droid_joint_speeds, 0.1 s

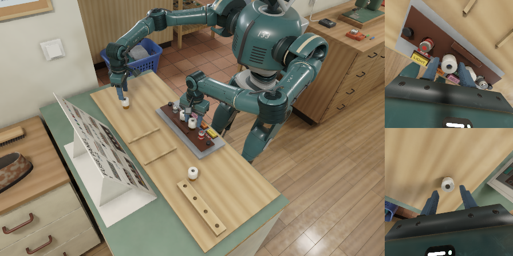R joints 81 39 -83 69 -97 88 -106, 572 -275 99, 0 0 -100, 69 72 0, 51. L joints 90 21 -102 103 -93 78 106, 408 32 84, 0 0 -100, 40 -92 0, 46. Torso joints 434. Base. Camera 910 639 873, -44 -53 -73, -80 59 5

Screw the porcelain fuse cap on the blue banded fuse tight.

[0.00, 0.00, 0.00, 0.00, 0.00, 0.00, 0.00, 0.54, 0.00, 0.00, 0.00, 0.00, 0.00, 0.00, 0.02, 0.71, 0.000, 0.000, 0.000, 0.00]
